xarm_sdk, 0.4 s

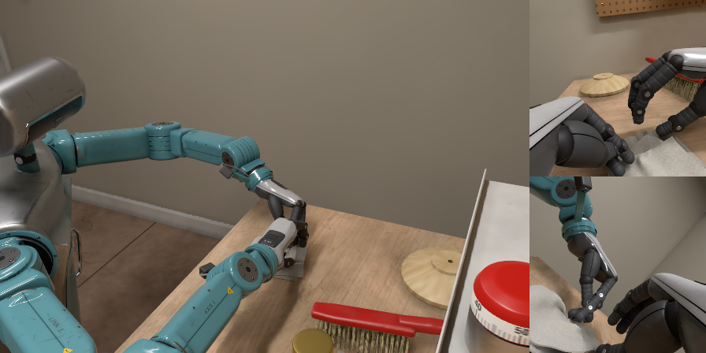R 601 -193 41, 49 39 -78, 61 49 63, 25, tips 15 26 125, 21 67 125, 4 67 126. L 610 -134 19, -20 -57 -80, -86 49 -14, 0, tips 13 -62 118, 21 -45 124, 5 -40 121. Camera 330 -939 642, 25 84 -48, 95 -31 -5
right.set_servo_cartesian([601.2, -192.6, 41.3, 141.1, 0.0, 128.9])
right.set_gripper_position(225)
right.move_thumb(15.5, 26.4, 124.8)
right.move_index(21.0, 66.6, 124.9)
right.move_middle(4.4, 67.0, 125.6)
left.set_servo_cartesian([610.1, -134.3, 19.4, -170.0, -36.2, -125.9])
left.set_gripper_position(0)
left.move_thumb(12.5, -62.5, 117.9)
left.move_index(21.3, -44.8, 123.6)
left.move_middle(4.7, -39.7, 120.8)

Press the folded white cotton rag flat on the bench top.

right.set_servo_cartesian([601.4, -187.9, 40.8, 141.0, 0.0, 128.9])
right.set_gripper_position(227)
right.move_thumb(15.3, 26.5, 124.8)
right.move_index(21.4, 66.2, 125.4)
right.move_middle(4.5, 67.2, 125.7)
left.set_servo_cartesian([610.0, -134.1, 16.5, -170.3, -36.1, -125.7])
left.move_thumb(19.4, -80.9, 106.3)
left.move_index(17.7, -23.8, 111.4)
left.move_middle(5.7, -35.0, 118.9)
